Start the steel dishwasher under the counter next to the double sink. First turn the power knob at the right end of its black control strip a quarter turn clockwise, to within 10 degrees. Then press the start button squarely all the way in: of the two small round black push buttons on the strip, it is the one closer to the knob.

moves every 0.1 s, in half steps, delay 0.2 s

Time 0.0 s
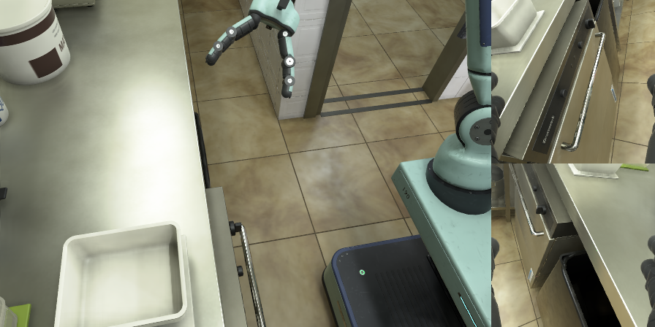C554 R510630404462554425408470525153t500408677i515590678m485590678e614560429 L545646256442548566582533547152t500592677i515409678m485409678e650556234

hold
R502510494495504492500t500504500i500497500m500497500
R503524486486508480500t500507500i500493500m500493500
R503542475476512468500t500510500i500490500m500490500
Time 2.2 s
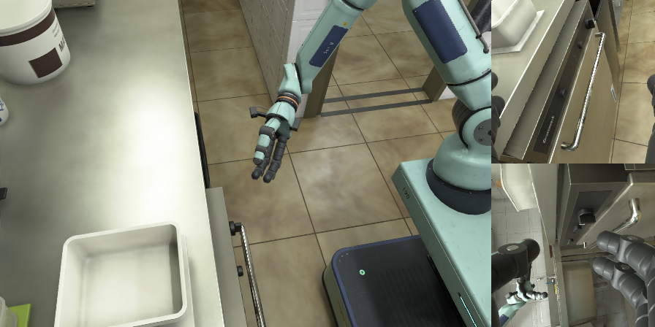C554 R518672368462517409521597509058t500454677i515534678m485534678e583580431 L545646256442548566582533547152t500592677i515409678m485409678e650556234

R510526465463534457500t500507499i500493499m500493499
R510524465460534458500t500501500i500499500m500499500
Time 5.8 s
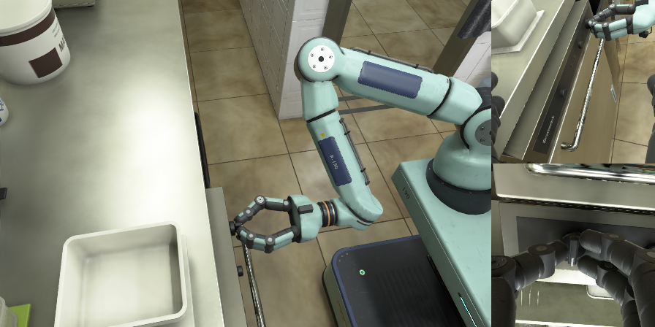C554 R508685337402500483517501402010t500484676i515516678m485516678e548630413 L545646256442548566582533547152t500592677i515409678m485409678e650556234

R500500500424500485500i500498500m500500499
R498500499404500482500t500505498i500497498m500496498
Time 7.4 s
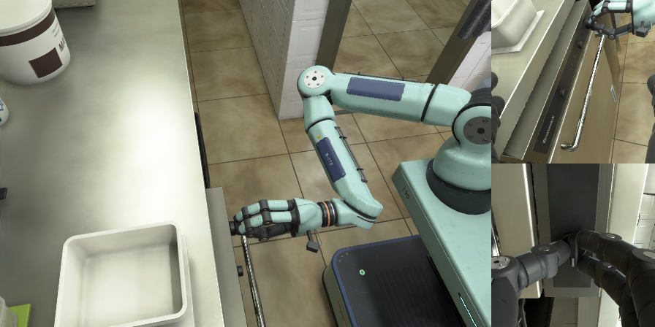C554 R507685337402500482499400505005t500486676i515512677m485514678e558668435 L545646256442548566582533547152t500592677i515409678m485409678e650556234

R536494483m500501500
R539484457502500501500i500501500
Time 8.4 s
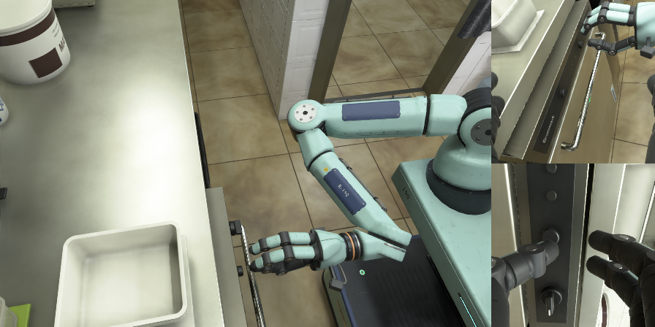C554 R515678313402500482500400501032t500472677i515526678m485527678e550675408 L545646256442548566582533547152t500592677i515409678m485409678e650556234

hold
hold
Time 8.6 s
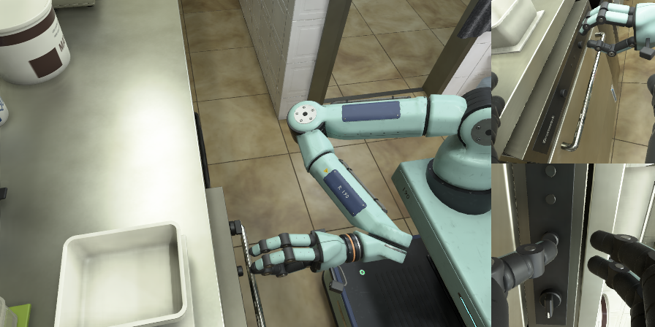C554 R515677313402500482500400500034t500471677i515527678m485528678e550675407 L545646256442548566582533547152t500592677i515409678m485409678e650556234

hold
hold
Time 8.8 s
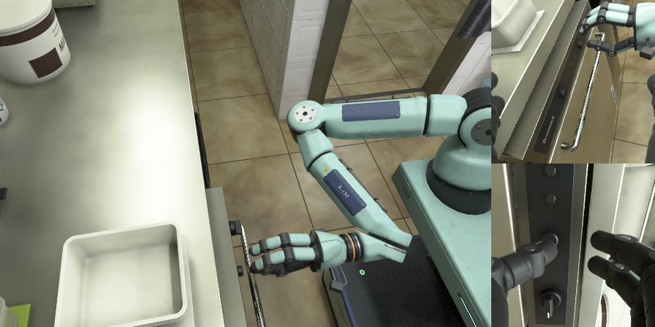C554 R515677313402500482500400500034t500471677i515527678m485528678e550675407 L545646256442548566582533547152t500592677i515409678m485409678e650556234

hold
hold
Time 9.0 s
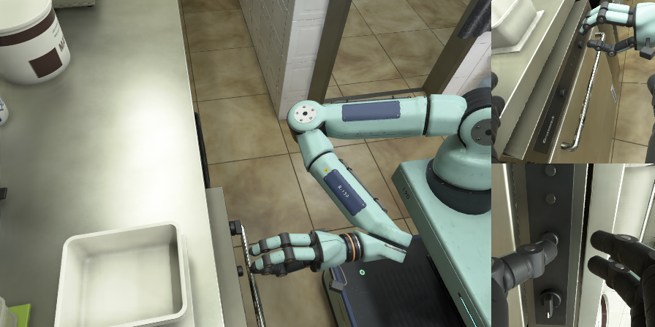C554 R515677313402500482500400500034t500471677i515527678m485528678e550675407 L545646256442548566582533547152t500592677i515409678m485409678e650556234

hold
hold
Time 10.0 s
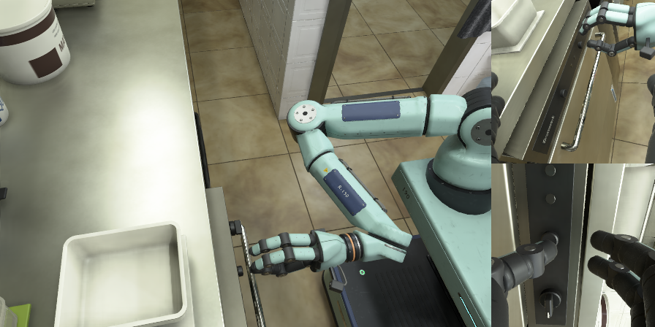C554 R515677313402500482500400500034t500471677i515527678m485528678e550675407 L545646256442548566582533547152t500592677i515409678m485409678e650556234

hold
hold
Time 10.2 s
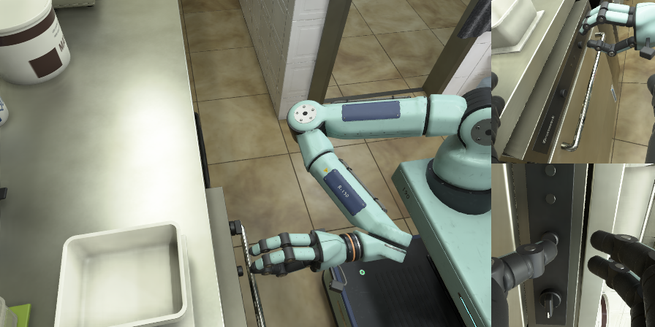C554 R515677313402500482500400500034t500471677i515527678m485528678e550675407 L545646256442548566582533547152t500592677i515409678m485409678e650556234

hold
hold
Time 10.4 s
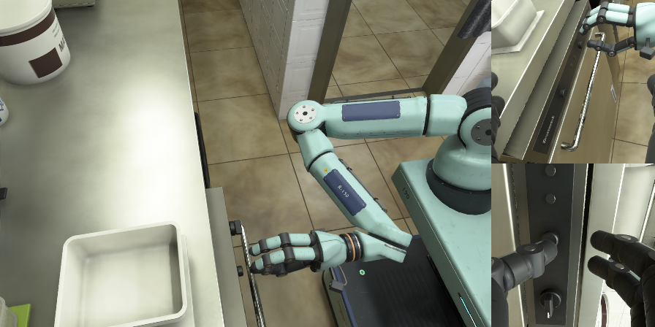C554 R515677313402500482500400500034t500471677i515527678m485528678e550675407 L545646256442548566582533547152t500592677i515409678m485409678e650556234

hold
hold
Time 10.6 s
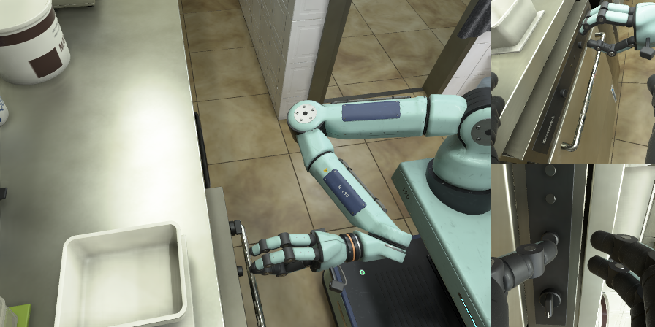C554 R515677313402500482500400500034t500471677i515527678m485528678e550675407 L545646256442548566582533547152t500592677i515409678m485409678e650556234

hold
hold
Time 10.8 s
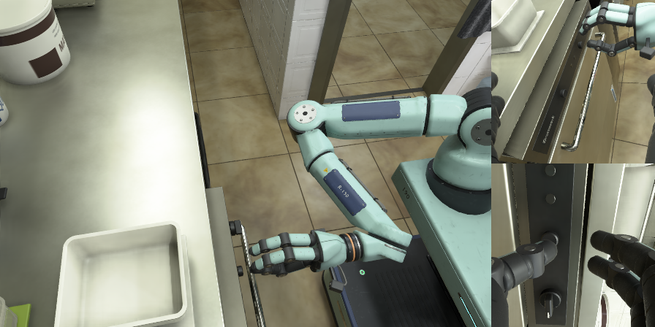C554 R515677313402500482500400500034t500471677i515527678m485528678e550675407 L545646256442548566582533547152t500592677i515409678m485409678e650556234

hold
hold
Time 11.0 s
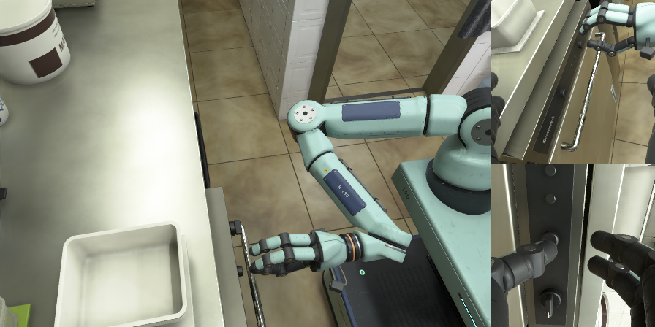C554 R515677313402500482500400500034t500471677i515527678m485528678e550675407 L545646256442548566582533547152t500592677i515409678m485409678e650556234

hold
hold
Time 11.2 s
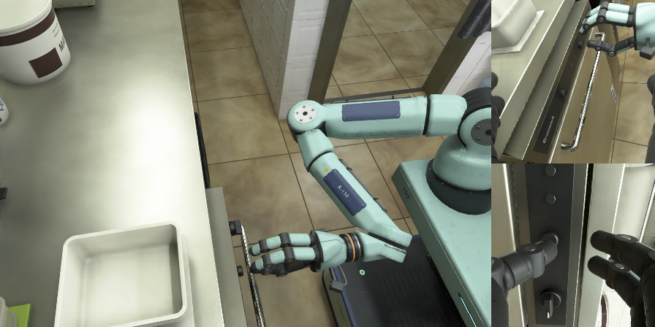C554 R515677313402500482500400500034t500471677i515527678m485528678e550675407 L545646256442548566582533547152t500592677i515409678m485409678e650556234

hold
hold
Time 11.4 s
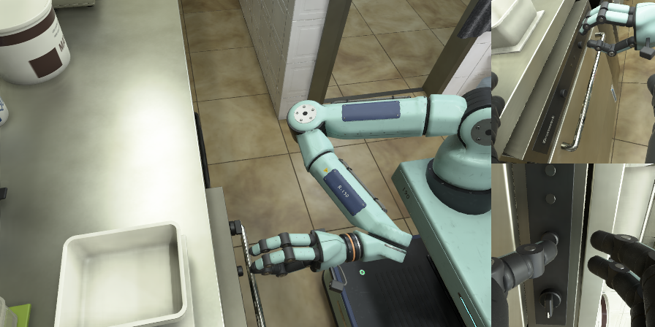C554 R515677313402500482500400500034t500471677i515527678m485528678e550675407 L545646256442548566582533547152t500592677i515409678m485409678e650556234

hold
hold
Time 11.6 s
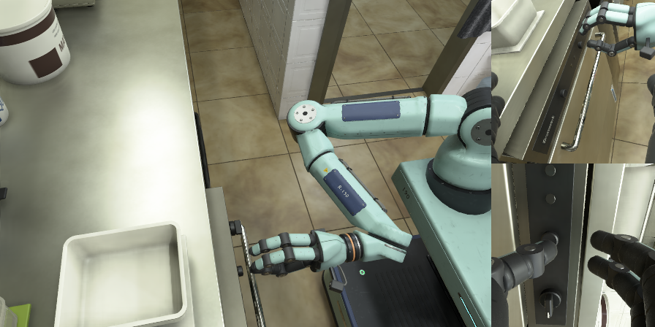C554 R515677313402500482500400500034t500471677i515527678m485528678e550675407 L545646256442548566582533547152t500592677i515409678m485409678e650556234

hold
hold
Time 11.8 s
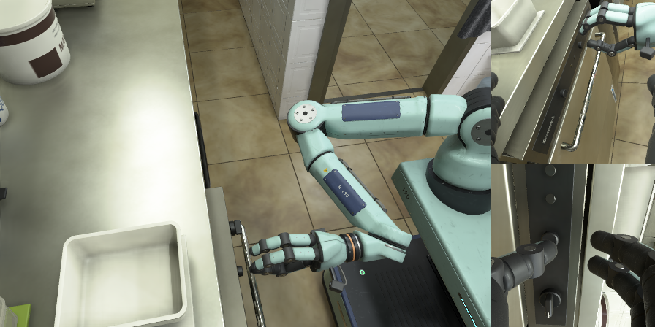C554 R515677313402500482500400500034t500471677i515527678m485528678e550675407 L545646256442548566582533547152t500592677i515409678m485409678e650556234

hold
hold
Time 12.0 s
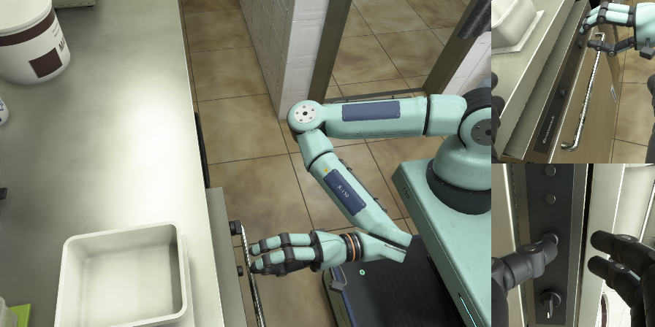C554 R515677313402500482500400500034t500471677i515527678m485528678e550675407 L545646256442548566582533547152t500592677i515409678m485409678e650556234

hold
hold
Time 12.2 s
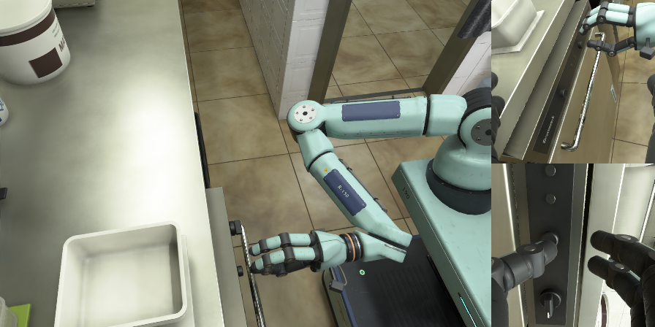C554 R515677313402500482500400500034t500471677i515527678m485528678e550675407 L545646256442548566582533547152t500592677i515409678m485409678e650556234

hold
hold
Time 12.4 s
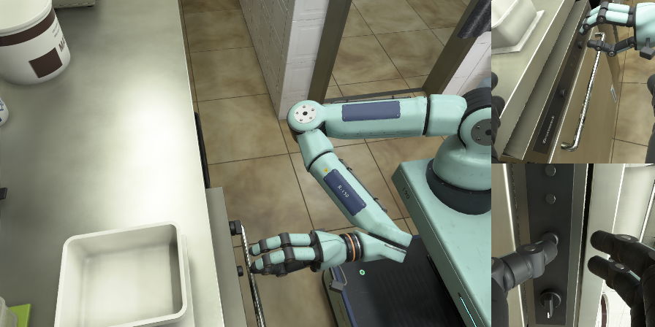C554 R515677313402500482500400500034t500471677i515527678m485528678e550675407 L545646256442548566582533547152t500592677i515409678m485409678e650556234

hold
hold
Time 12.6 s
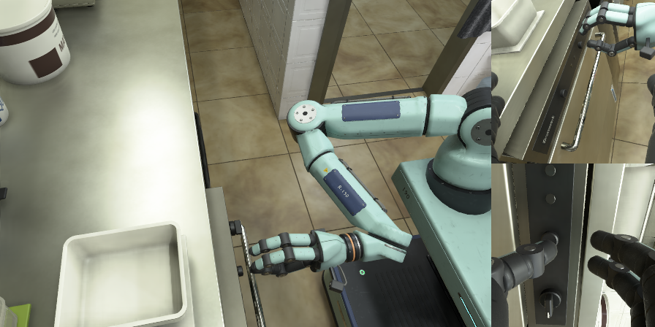C554 R515677313402500482500400500034t500471677i515527678m485528678e550675407 L545646256442548566582533547152t500592677i515409678m485409678e650556234

hold
hold
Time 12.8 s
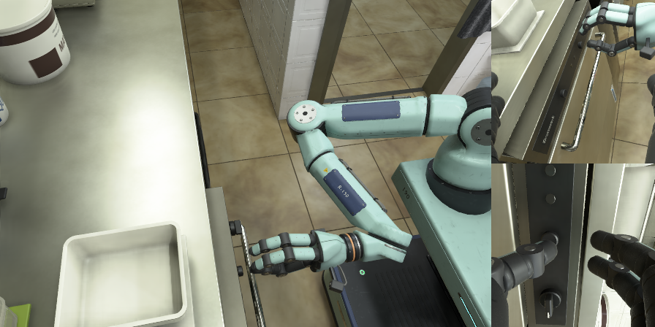C554 R515677313402500482500400500034t500471677i515527678m485528678e550675407 L545646256442548566582533547152t500592677i515409678m485409678e650556234

hold
hold
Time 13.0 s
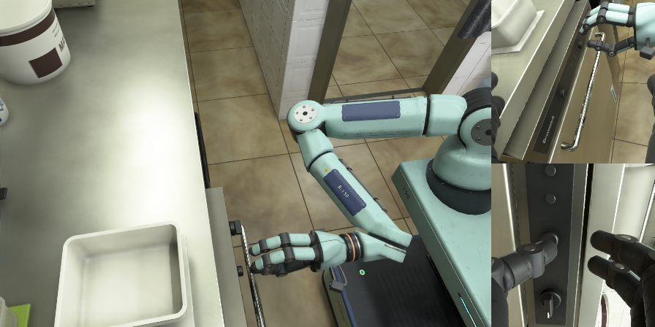C554 R515677313402500482500400500034t500471677i515527678m485528678e550675407 L545646256442548566582533547152t500592677i515409678m485409678e650556234

hold
hold
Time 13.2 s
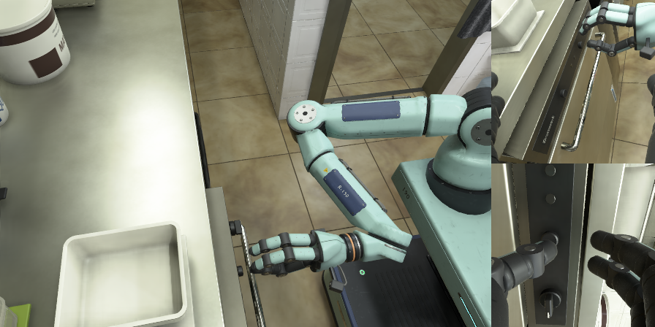C554 R515677313402500482500400500034t500471677i515527678m485528678e550675407 L545646256442548566582533547152t500592677i515409678m485409678e650556234

hold
hold
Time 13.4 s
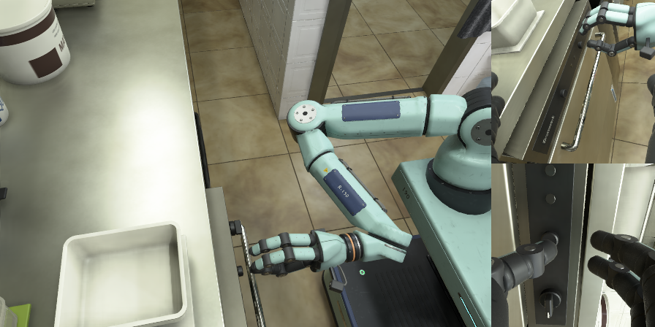C554 R515677313402500482500400500034t500471677i515527678m485528678e550675407 L545646256442548566582533547152t500592677i515409678m485409678e650556234

hold
hold
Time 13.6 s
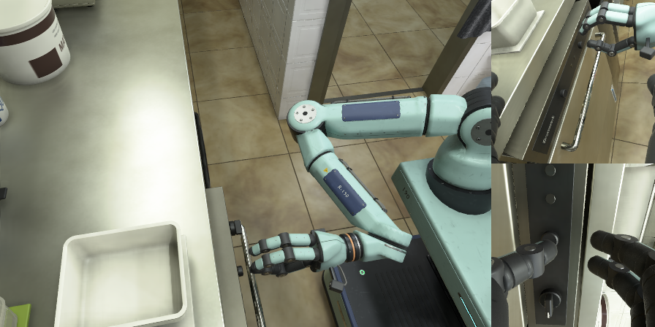C554 R515677313402500482500400500034t500471677i515527678m485528678e550675407 L545646256442548566582533547152t500592677i515409678m485409678e650556234

hold
hold
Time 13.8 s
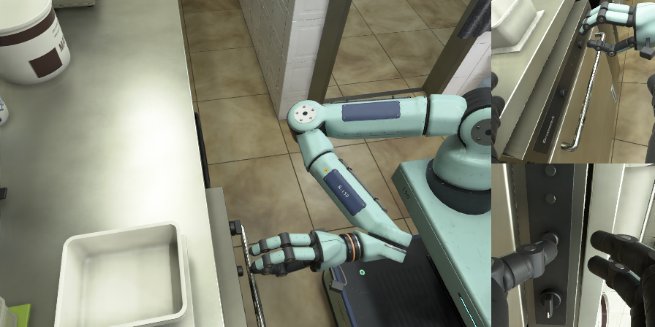C554 R515677313402500482500400500034t500471677i515527678m485528678e550675407 L545646256442548566582533547152t500592677i515409678m485409678e650556234

hold
hold
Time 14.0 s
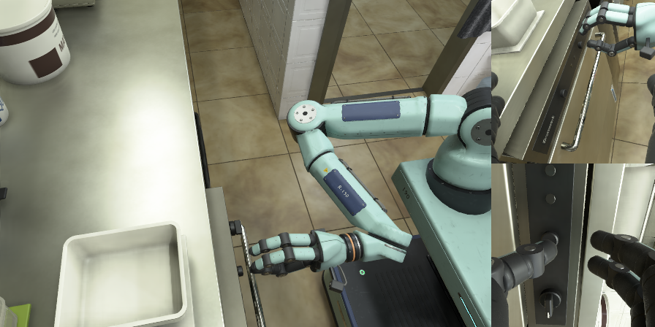C554 R515677313402500482500400500034t500471677i515527678m485528678e550675407 L545646256442548566582533547152t500592677i515409678m485409678e650556234

hold
hold
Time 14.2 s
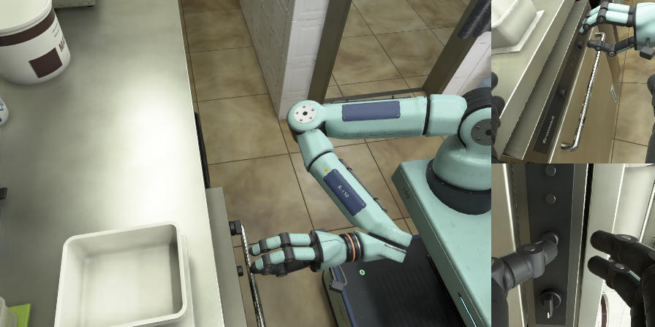C554 R515677313402500482500400500034t500471677i515527678m485528678e550675407 L545646256442548566582533547152t500592677i515409678m485409678e650556234

hold
hold
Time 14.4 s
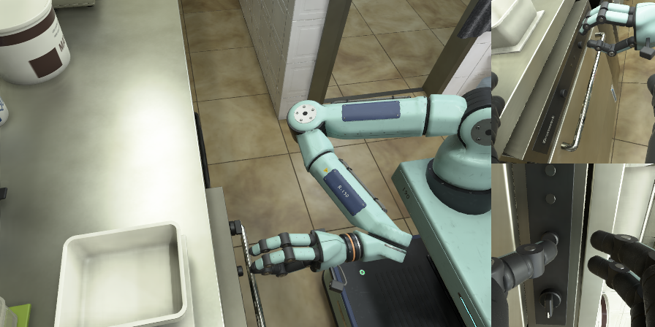C554 R515677313402500482500400500034t500471677i515527678m485528678e550675407 L545646256442548566582533547152t500592677i515409678m485409678e650556234

hold
hold
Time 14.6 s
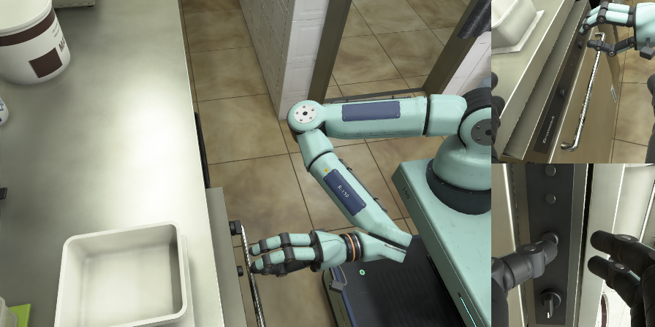C554 R515677313402500482500400500034t500471677i515527678m485528678e550675407 L545646256442548566582533547152t500592677i515409678m485409678e650556234

hold
hold
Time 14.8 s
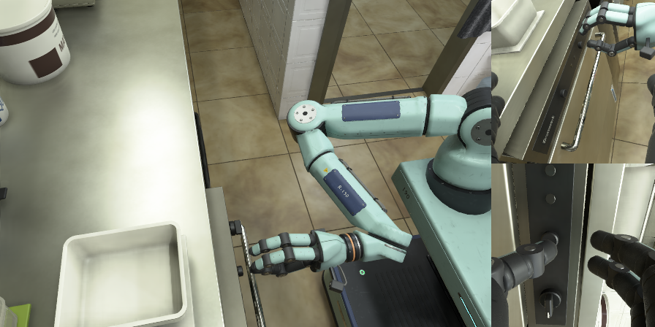C554 R515677313402500482500400500034t500471677i515527678m485528678e550675407 L545646256442548566582533547152t500592677i515409678m485409678e650556234

hold
hold
